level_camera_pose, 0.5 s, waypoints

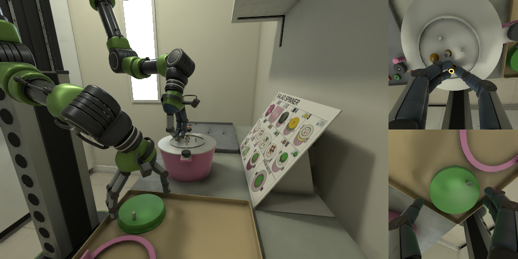R -131 286 365, 0 100 0, -81 0 -59, 116, tips 0 -67 145, 12 66 147, -12 66 147. L -57 195 576, 7 99 10, -40 12 -91, 4, tips 0 11 145, 12 -9 147, -12 -11 147. Base. Camera 336, 0 29 96, 100 1 0
R467572341500600500419500441116t500500500i500500500m500500500 L486549394507599510460512409004t500500500i500500500m500500500 B500500500

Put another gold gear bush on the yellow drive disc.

Rm500500501 L486551394507599510460512409000t500499500i500502500m500503499
